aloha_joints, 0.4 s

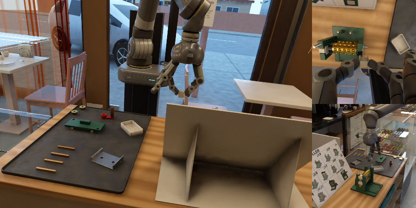R joints -30 17 0 100 -22 75 98, 509 254 199, 0 -1 -100, 2 -100 1, 17, tips 0 -22 175, 30 102 174, 0 18 178, -30 95 176. Torso joints 755. Base. Camera 1291 245 464, -91 -10 -39, -14 99 9
[-0.516, 0.298, 0.004, 1.744, -0.379, 1.310, 1.713, 0.11, 0.000, -0.022, 0.175, 0.030, 0.102, 0.174, 0.000, 0.018, 0.178, -0.030, 0.095, 0.176, 0.755, 0.000, 0.000, 0.000]

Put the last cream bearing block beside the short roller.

[-0.528, 0.343, 0.009, 1.759, -0.345, 1.232, 1.772, 0.02, 0.000, -0.007, 0.169, 0.030, 0.108, 0.170, 0.000, -0.004, 0.168, -0.030, 0.095, 0.176, 0.755, 0.000, 0.000, 0.000]
